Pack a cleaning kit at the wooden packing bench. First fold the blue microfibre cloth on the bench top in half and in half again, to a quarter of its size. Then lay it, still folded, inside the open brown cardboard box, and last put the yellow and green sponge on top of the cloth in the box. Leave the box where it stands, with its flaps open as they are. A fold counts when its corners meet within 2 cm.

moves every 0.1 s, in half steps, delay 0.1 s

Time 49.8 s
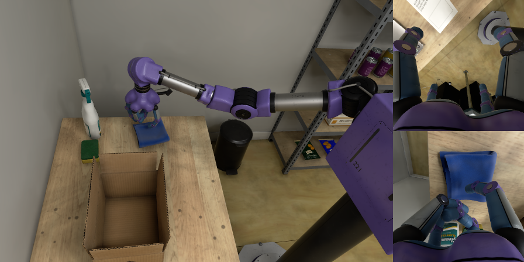C547 R470719465500600500459500409000t500520649i535500679m500476609r465500679 L588661247500600500478500598195t500610679i610500679m500390679r390500679

Rt500508489
R500504497t500508488
R500512494t500508489
R500526494
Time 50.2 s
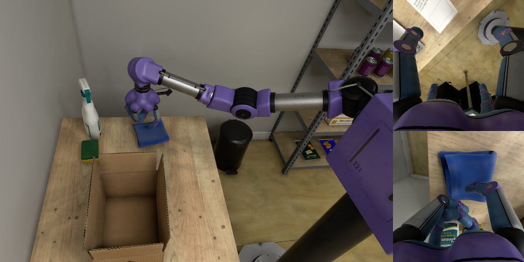C547 R470720464500600500459500409000t500520647i535500679m500476609r465500679 L588661247500600500478500598195t500610679i610500679m500390679r390500679

R500538497
R500540500t500508491
R500532500t500508491
R500520500
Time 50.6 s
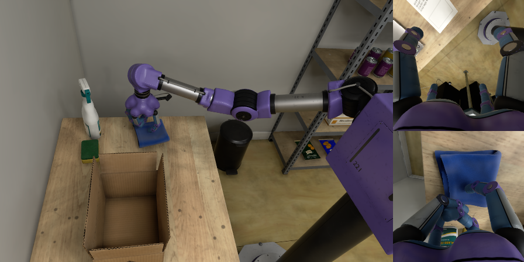C547 R470727464500600500459500409000t500520649i535500679m500476608r465500679 L587661247500600500478500598195t500610679i610500679m500390679r390500679

R500510500
Rt500508488
hold
Rt500508489i498500500r502500500
Ri493500501r507500501
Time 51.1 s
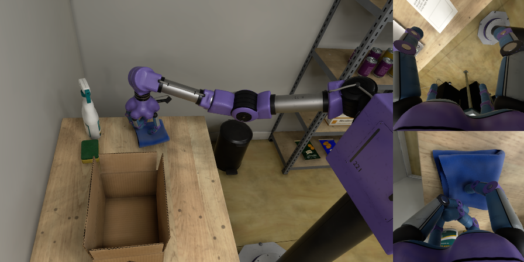C547 R469728464500600500459500409000t500520647i535500679m500476609r466500678 L588661247500600500478500598195t500610679i610500679m500390679r390500679

hold
Rt500508491i493500501r507500501
Rt500508491i493500500r507500500
Rt500508491i493500500r507500500
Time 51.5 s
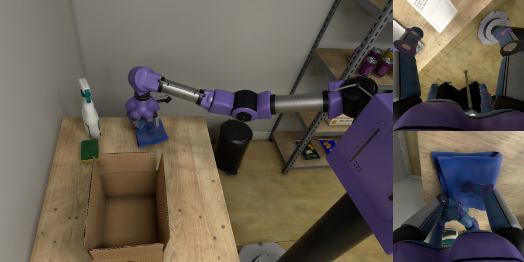C547 R469728464500600500459500409000t500519649i528500680m500476609r473500680 L588661247500600500478500598195t500610679i610500679m500390679r390500679

Ri493500500r507500500
Rt500508489i493500500r507500500
Ri493500500r507500500
Rt500508489i493500500r507500500
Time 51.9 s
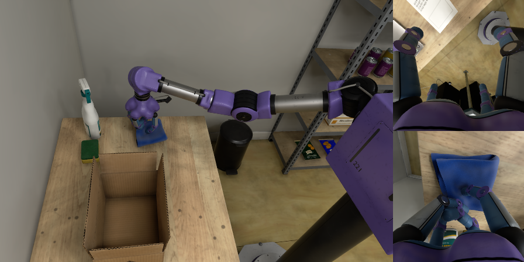C547 R469728464500600500459500409000t500520648i521500681m500476609r480500680 L588661247500600500478500598195t500610679i610500679m500390679r390500679

Ri491500498r509500498
Rt500508490i490500496r510500496
Rt500508491i488500495r511500495
Rt500508490i489500495
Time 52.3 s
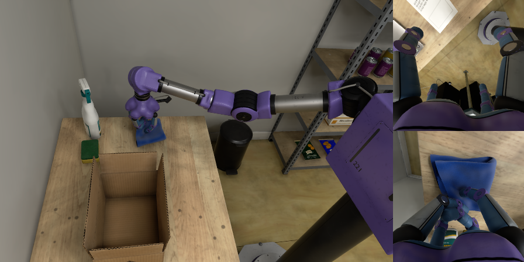C547 R469728464500600500459500409000t500520648i516500680m500477609r486500680 L588661247500600500478500598195t500610679i610500679m500390679r390500679

R503500500t500508489r509500496
R506478500496502501500
R507452499494502503500
R511432498493500504500t500508489
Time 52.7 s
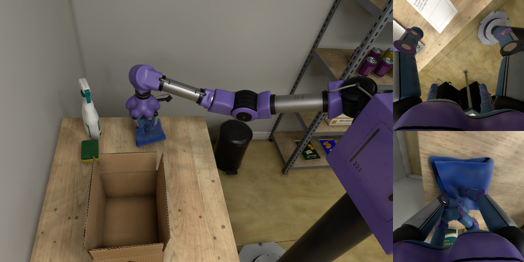C547 R470724464499600498458498409000t500520647i515500680m500477609r486500680 L587661247500600500478500598195t500610679i610500679m500390679r390500679

R514424495491500503500
R517418495491500503500t500508490
R517412492490500504500t500508491
R512406486490504504500t500508491
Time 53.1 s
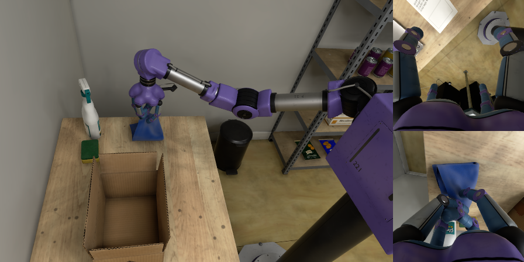C547 R474707462495600492459491409000t500520648i515500680m500476609r486500680 L587661247500600500478500598195t500610679i610500679m500390679r390500679

R504402480490510504500
R487406468490516504500t500508489
R472410458490522504500
R464416446493526501500
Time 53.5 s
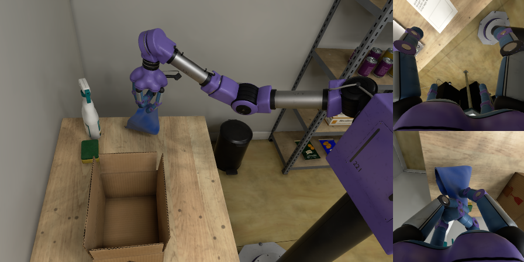C547 R471687455490599487449483416000t500520647i515499680m500477609r486500680 L588661247500600500478500598195t500610679i610500679m500390679r390500679

R461422441496528498500t500508489m500498503
R464426435499528499500i491501496
R468428431501526499500t500508490
R474430428504526496500t500508491
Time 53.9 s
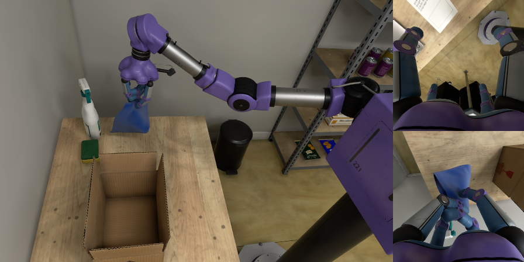C547 R464671442489599487433483428000t500520647i514499680m500476608r486501680 L587661247500600500478500598195t500610679i610500679m500390679r390500679

R480430426504526496500
R488430423504526496500
R493432422504526499500t500507489
R497432421503524500500t500507490
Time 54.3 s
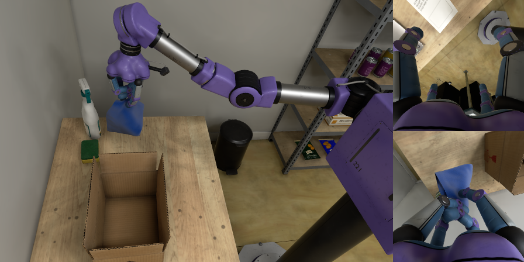C547 R460657426490599492420487442000t500521647i514499680m500477609r486501680 L588661247500600500478500598195t500610679i610500679m500390679r390500679

R501434419501524499500t500507490
R507436420500524500500t500508489
R510438417500522503500t500508490
R511440415498522504500
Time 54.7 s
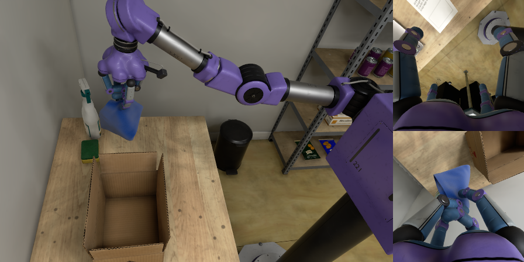C547 R462643409488599495411487456000t500520646i514498680m500476608r486502680 L588661247500600500478500598195t500610679i610500679m500390679r390500679

R513444414498522504500t500508491
R517448413497522506500t500508492
R519454411497522506500t500508491
R520460407497522506500t500507490
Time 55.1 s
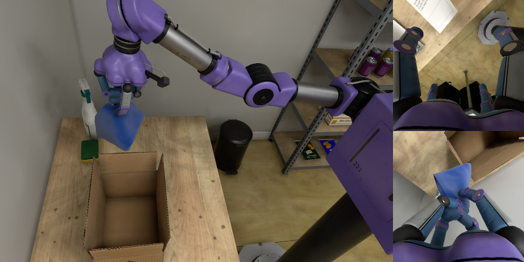C547 R465632390484599496405483472000t500520648i514498680m500477609r486502680 L587661247500600500478500598195t500610679i610500679m500390679r390500679

R522466403498522507500t500507490
R525474403498522507500t500507490
R525480403498522507500t500508489
R525488400497524508500
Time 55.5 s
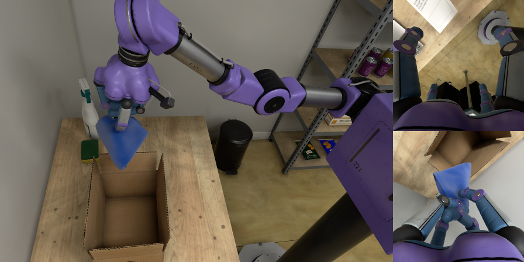C547 R469626370478598498403478488000t500521647i513498680m500477608r486502680 L587661247500600500478500598195t500610679i610500679m500390679r390500679

R523498399498526510500t500508490
R520514402497528508500t500508491
R516530406493530507500
R510554420490530504500
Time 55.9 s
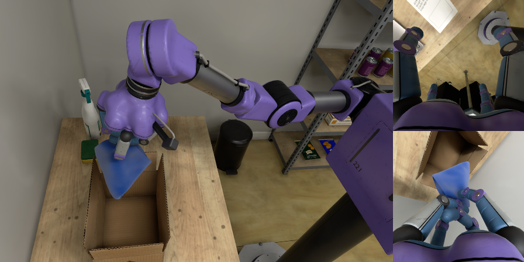C547 R474628349472596500404472509000t500520648i513497680m500477609r486502680 L588661247500600500478500598195t500610679i610500679m500390679r390500679

R504564439489526500500t500507490
R501544469493516498500t500507490
hold
R500500500t500508489
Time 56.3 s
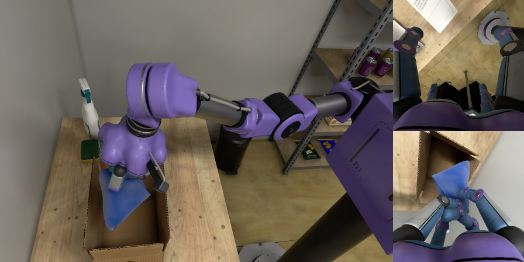C547 R474637341473596499406473523000t500521647i513497680m500477608r486503680 L587661247500600500478500598195t500610679i610500679m500390679r390500679

Rt500508490
hold
Rt500508491
Rt500508491
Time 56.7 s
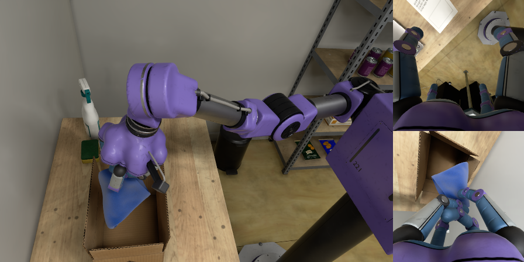C547 R474637341473596499406473522000t500520648i513497680m500476608r487503680 L588661247500600500478500598195t500610679i610500679m500390679r390500679

hold
Rt500507490
hold
Rt500507490
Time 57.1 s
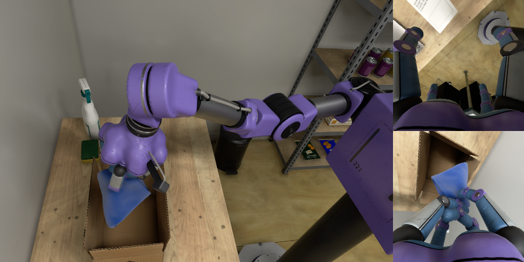C547 R474637341473596499406474522000t500521647i513497680m500477608r487503680 L587661247500600500478500598195t500610679i610500679m500390679r390500679

Rt500507489
hold
Rt500508491
hold
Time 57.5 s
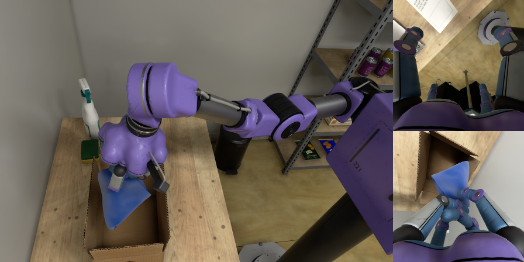C547 R474637341473596499406474522000t500520647i513497680m500476608r487503680 L587661247500600500478500598195t500610679i610500679m500390679r390500679

Rt500508492
hold
Rt500507490
hold
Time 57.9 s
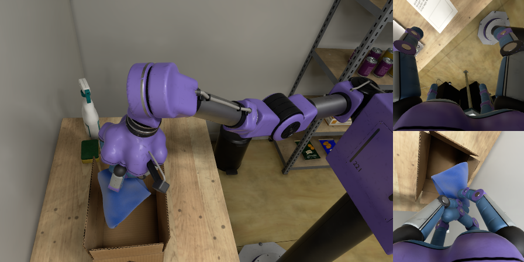C547 R474637341473596499406474522000t500521647i513497680m500477609r487503680 L587661247500600500478500598195t500610679i610500679m500390679r390500679

Rt500507490
Rt500508489
hold
Rt500508490
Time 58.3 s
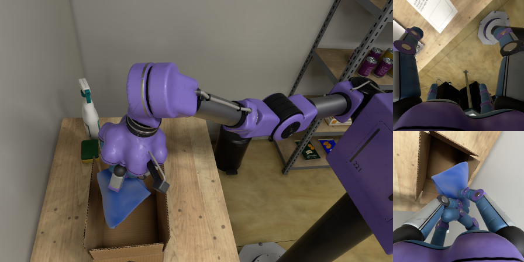C547 R474637341473596499406474522000t500521647i513497680m500476608r487503680 L587661247500600500478500598195t500610679i610500679m500390679r390500679

Rt500508491
Rt500508492
Rt500508491
Rt500507490
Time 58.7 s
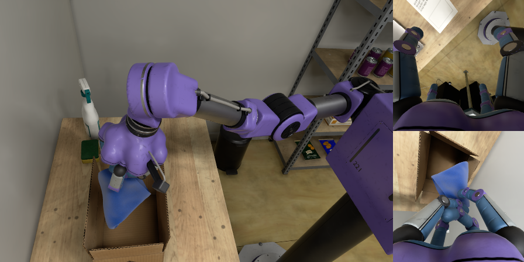C547 R474637341473596499406474522000t500521648i513497680m500477609r487503680 L587661247500600500478500598195t500610679i610500679m500390679r390500679

Rt500507490
Rt500507490
Rt500507489
hold
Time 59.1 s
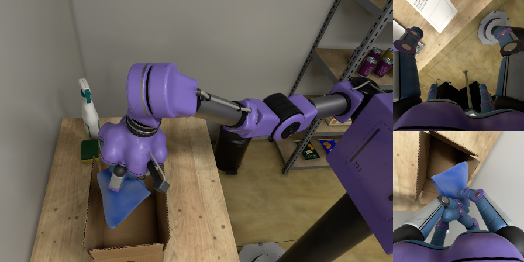C547 R474637341473596499406474522000t500521647i513497680m500477608r487503680 L587661247500600500478500598195t500610679i610500679m500390679r390500679

Rt500508491
hold
Rt500508492
hold
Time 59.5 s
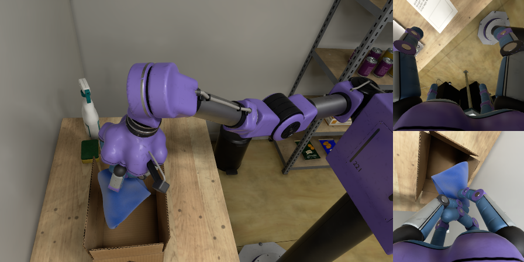C547 R474637341473596499406474522000t500520648i513497680m500477608r487503680 L587661247500600500478500598195t500610679i610500679m500390679r390500679

Rt500507490
hold
hold
Rt500507489
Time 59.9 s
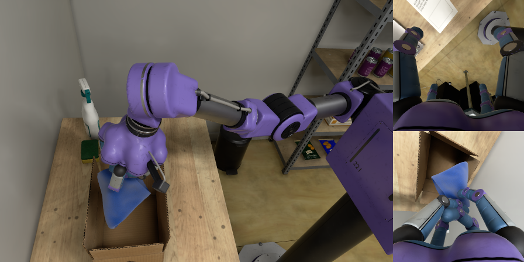C547 R474637341473596499406474522000t500521647i513497680m500477608r487503680 L587661247500600500478500598195t500610679i610500679m500390679r390500679

hold
Rt500508491
hold
Rt500508492
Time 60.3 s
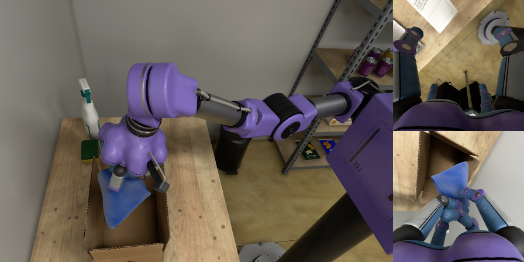C547 R474637341473596499406474522000t500520648i513497680m500476608r487503680 L587661247500600500478500598195t500610679i610500679m500390679r390500679

hold
Rt500507490
hold
R503482500501500504500
R506454500502498511500t500507489
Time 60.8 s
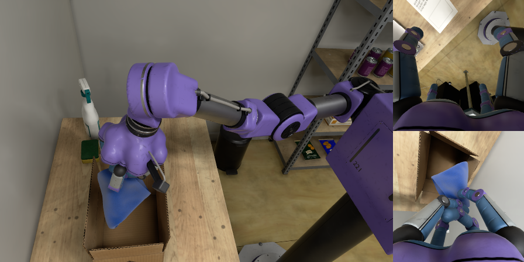C547 R474637341472596499406473522000t500521646i513497680m500477608r487503680 L587661247500600500478500598195t500610679i610500679m500390679r390500679

R508434503502496517500
R511428509504496521500t500508491
R512432524503498524500
R516440543505498526500t500508492
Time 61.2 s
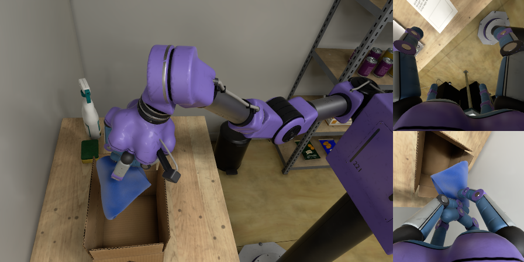C547 R476623342460591500410460519000t500520647i513497680m500476608r487503680 L587661247500600500478500598195t500610679i610500679m500390679r390500679

R518456566506498527500
R518474584508500526500t500507490
R519492594506502521500
R519504600506504519500
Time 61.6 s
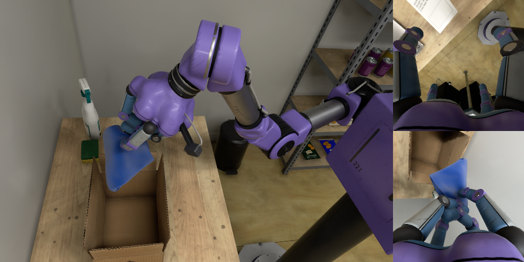C547 R479614357442582502420443517000t500521647i513497680m500477608r486502680 L587661247500600500478500598195t500610679i610500679m500390679r390500679

R519514603507504516500t500507489
R518522601505504514500t500508490
R516530600505504512500
R516538597504504510500t500508491
